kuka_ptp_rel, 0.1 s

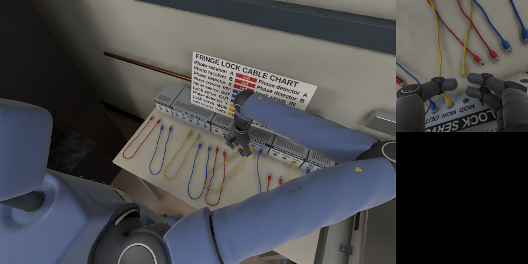R joints 106 47 -117 122 -71 1 97, 632 -258 74, 0 0 -100, 42 91 0, 17, tips 0 -20 158, 15 19 160, -15 19 160. Torso joints 747. Base. Camera 135 -369 1001, 45 31 -84, 47 -88 -7

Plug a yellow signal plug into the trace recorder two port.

PTP_REL {A1 -0.91, A2 0.64, A3 -0.02, A4 0.44, A5 1.24, A6 -1.27, A7 -2.24}
GRIP(16.9)
